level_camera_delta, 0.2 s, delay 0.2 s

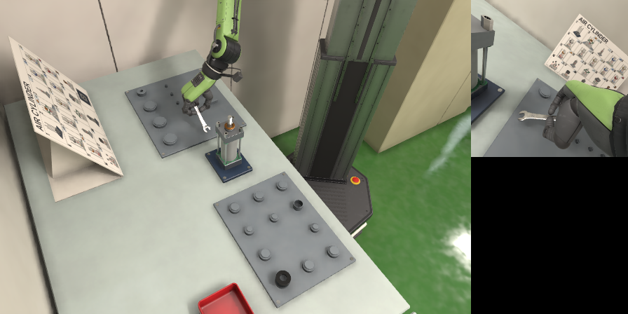R -94 824 859, 0 100 1, -89 1 -45, 0, tips 16 35 106, 19 56 108, 6 44 65, -10 42 57. Base. Camera 881, 2 77 64, 100 -3 0

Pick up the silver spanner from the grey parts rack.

R503513506501502499499t500503498i501496497m500500500r500499500 B500500500
